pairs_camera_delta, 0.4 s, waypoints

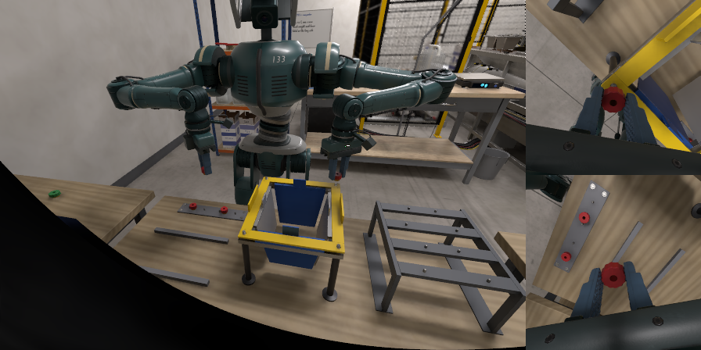R -175 -22 736, 3 85 52, 51 43 -74, 27. L 231 -2 743, 3 86 51, -93 21 -29, 27. Base. Camera 613, -4 -86 -52

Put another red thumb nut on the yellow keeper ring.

R: position x=+76 y=+61 z=-106 rotation rx=-1.4 ry=-22.2 rz=-13.5 grip=-26 | L: position x=+0 y=+0 z=+0 rotation rx=+0.0 ry=+0.0 rz=+0.0 grip=-27 | base forward=+0 left=+0 turn_left=+0.0
